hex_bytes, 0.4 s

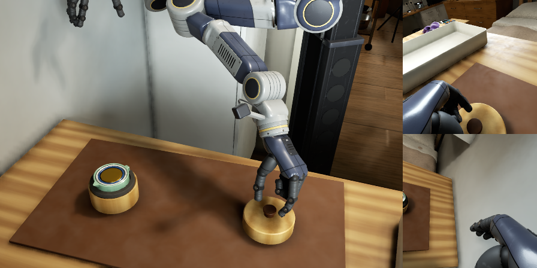R -248 366 985, 0 100 -7, -74 -5 -67, 96, tips 15 -12 123, 21 106 124, 4 106 125, -13 107 122, -28 104 102. L 144 605 588, -28 92 -28, -71 0 70, 27, tips 15 -17 124, 15 -76 126, 6 -44 75, -10 -40 66, -22 -39 59. Camera 676, 0 59 81, 100 0 0

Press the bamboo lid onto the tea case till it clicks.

8008008008008008000008008008008008008008008008008008008008008008007B48008A0800800800B7B800800800800800800800800800800800800800800800
